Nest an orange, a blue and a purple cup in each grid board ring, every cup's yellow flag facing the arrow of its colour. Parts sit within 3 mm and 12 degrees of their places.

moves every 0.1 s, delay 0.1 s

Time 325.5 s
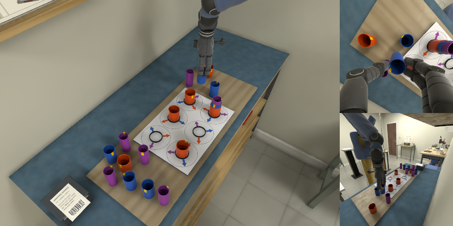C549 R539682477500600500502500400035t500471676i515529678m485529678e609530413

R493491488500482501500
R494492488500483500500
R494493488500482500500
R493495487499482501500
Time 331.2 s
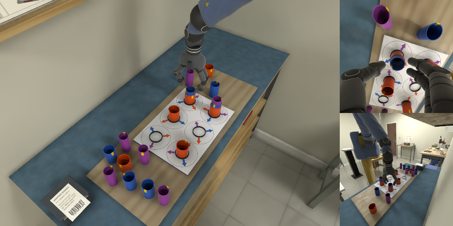C549 R524688459499600497591500458055t500460677i515539678m485539678e589524405

R502488538500507499500
R502497546501510500500
R503501546502513500500
R504502538502513499500
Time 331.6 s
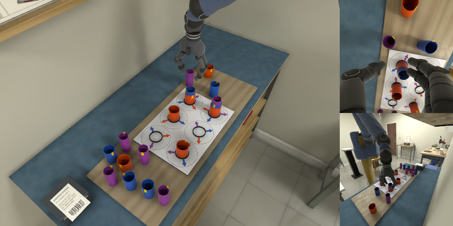C549 R525684476499600497585499447055t500460677i515539678m485539678e589527407

R503501529502513499500
R502503519502512500500
R501505511502509500500
R502504505502505500500
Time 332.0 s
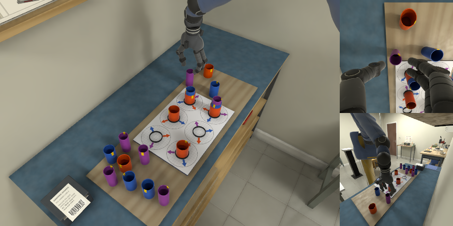C549 R526686488500600499573499432055t500460677i515539678m485539678e588534412

hold
hold
hold
hold
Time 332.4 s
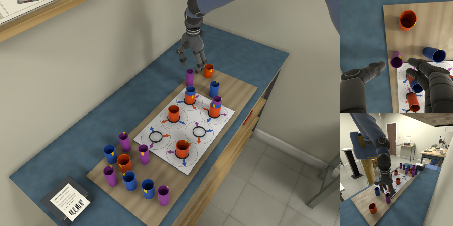C549 R526687489500600500571500430055t500460677i515539678m485539678e589536413

R500505499
R500511499
R501513499
R501510499
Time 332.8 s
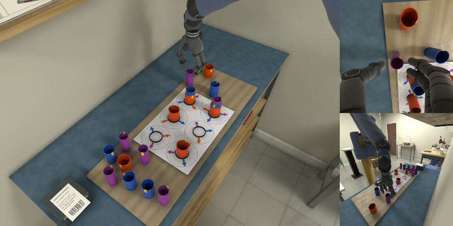C549 R526690489500600500572500430055t500460677i515539678m485539678e588538414

R501508498
R501506498e492511504
hold
R501499499
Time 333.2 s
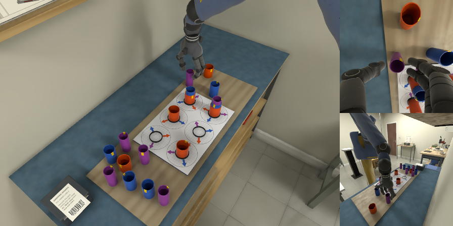C549 R526694489500600500572500430055t500460677i515539678m485539678e587540415

R501498499
hold
Rt500504500i500496500m500496500
Rt500512500i500488500m500488500
Rt500512500i500488500
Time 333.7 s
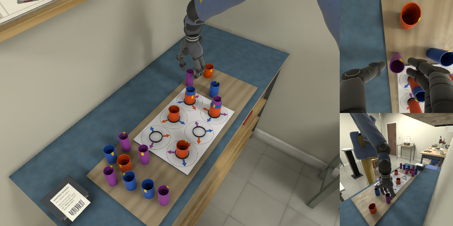C549 R526695489500600500572500430052t500462677i515537678m485537678e586540415

Rt500512500i500488500m500488500
Rt500502500i500498500m500499500
Rt500504499i500496499m500497500
Rt500507497i500494498m500496499
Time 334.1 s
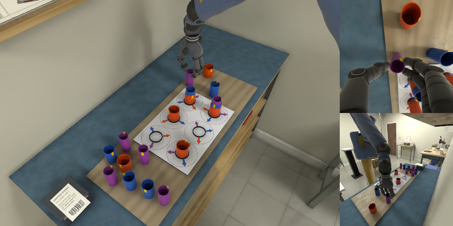C549 R526695489500600500572500430032t500472677i515527679m485526678e586540415

Rt500508497i500493498m500495498
R501497499500499500500t500509497i500492498m500494498
R501490499499497500500t500507498i500493498m500496499
R501481498499495501500t500505499i500494498m500497499
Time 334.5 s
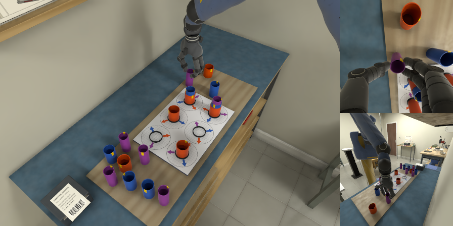C549 R526694489500600500572500431029t500474676i515527678m485525677e586540415

R501470495498493501500
R502463489497492501500
R501458481498491501500t500506498
R500459471498491502500
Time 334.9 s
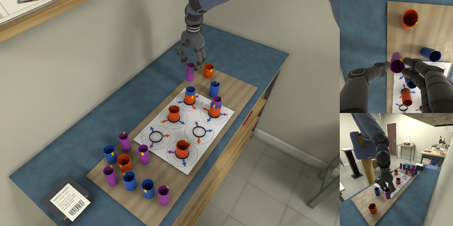C549 R526681486499600497579499439029t500473676i515526678m485525677e588532411

R500466461497491502500
R501476455497491501500t500507498i500493498m500496499
R501486457497491501500t500508498
R500494464497492501500i500492498m500495499
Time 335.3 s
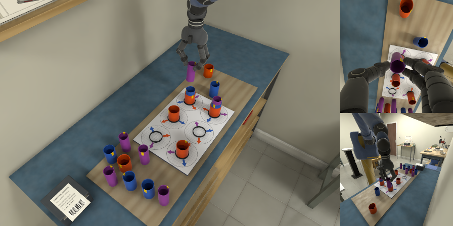C549 R525668469496600494587500451029t500474676i515526678m485525677e594518402

R501501476497493501500
R501505485497494501500t500507498i500493498m500496499
R501505492t500506498i500494498m500497499
R501501497499499500500i500494499
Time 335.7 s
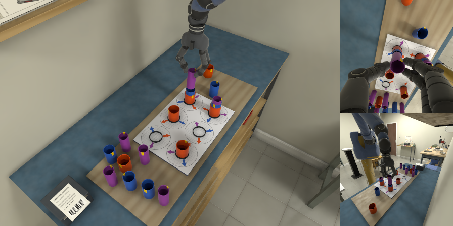C549 R524670459496599490592500460029t500474676i515526678m485525677e596515399

hold
hold
hold
R501502499499501500500
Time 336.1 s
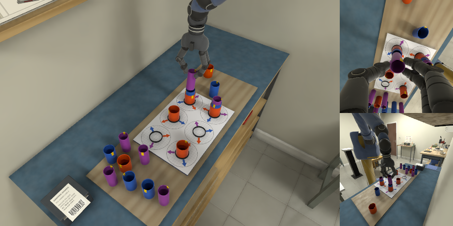C549 R524670459496599490592500460029t500474676i515527678m485525677e596515399

R501506500499502499500
R501506501499502499500
R501502500
R502500500
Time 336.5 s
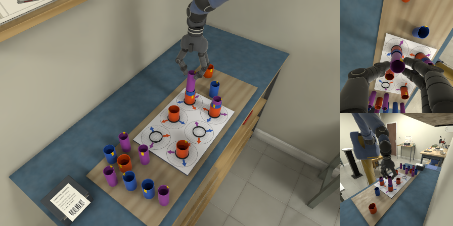C549 R524672459497599488591498458029t500474676i515527678m485525677e595517401

R503499501501500500500
R502501498503500499500
R499504494506500498500
R498509492507500497500
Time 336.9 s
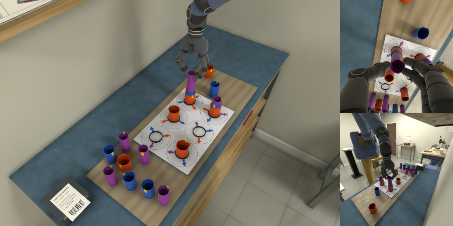C549 R525674459498600491591498458029t500474676i515527678m485525677e594517401

R498513493506500497500
R500519495504500499500
R501524497
R502524499e488519512
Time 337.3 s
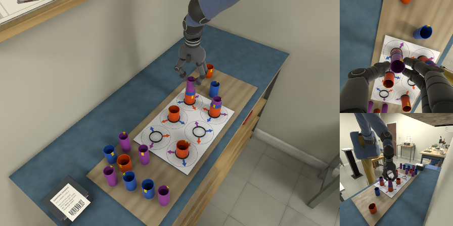C549 R523681457501600498591498458029t500474676i515527678m485525677e588518400

R501520499e488518511
R501514499
R501508499
R502503498
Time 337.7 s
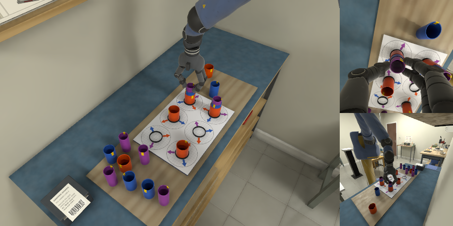C549 R523690457501600498591498458029t500474676i515527678m485525677e585523404

hold
R501498499
hold
Rt500504499i500495499m500498500
Rt500501500i500498500m500499500
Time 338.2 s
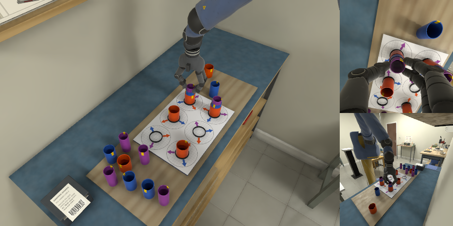C549 R523691457501600498591498458029t500474676i515527678m485525677e585524404

Rt500499500i500501500m500501500
Rt500498500i500502500m500502500
Rt500497500i500504500m500504500
Rt500496500i500504500m500505500
Rt500488500i500511500m500512500
Rt500487500i500511499m500512500
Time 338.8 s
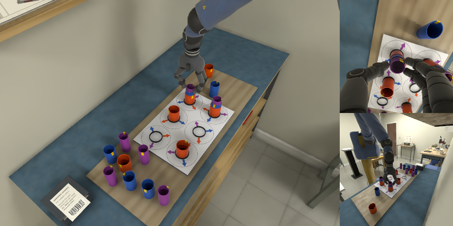C549 R523691457501600498591498458038t500469677i515531679m485530678e585524404

hold
Rt500495500i500504500m500505500
Ri500502500
hold
hold
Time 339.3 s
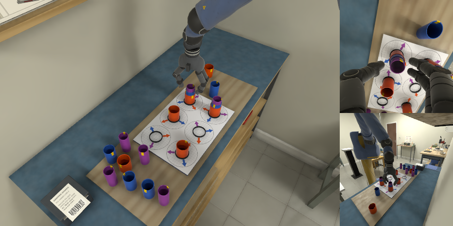C549 R523691457501600498591499458061t500457677i515542678m485541678e585524404

hold
R501490499
R501481500
R503471503
R507468508
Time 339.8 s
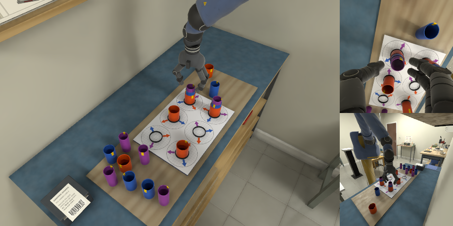C549 R524686458501600499591499458061t500457677i515542678m485541678e586522403

R514478523500502500500
R522494538500505499500
R526506546500507499500
R526510546500508500500
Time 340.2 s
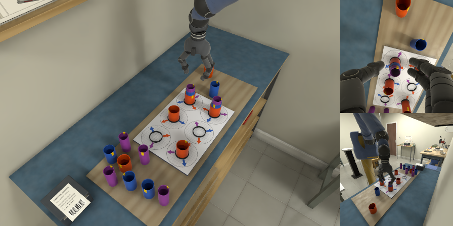C549 R531679470501600499588498453061t500457677i515542678m485541678e590520402

R526510544500508500500
R526510543501508500500
R526509543502508500500
R525509542502508501500
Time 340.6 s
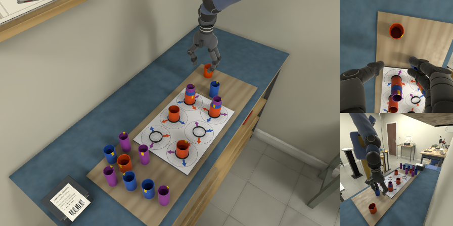C549 R543685490501600498582498443061t500457677i515542678m485541678e594529410

R522510537502508501500
R519510530502508500500
R512509519502507500500
R508508510501506501500
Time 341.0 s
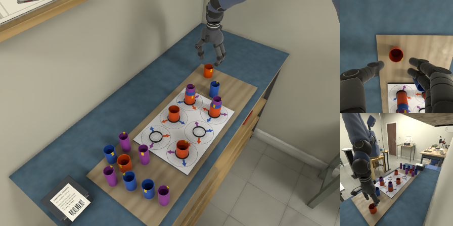C549 R552690505501600499574499433061t500457677i515542678m485541678e597538416

R504503504
R502500500501501500500
hold
hold
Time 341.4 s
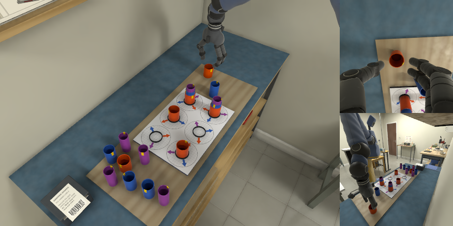C549 R553692507500600500572500430061t500457677i515542678m485541678e599541418

R501506499
R500513499
R500519499
R501520499
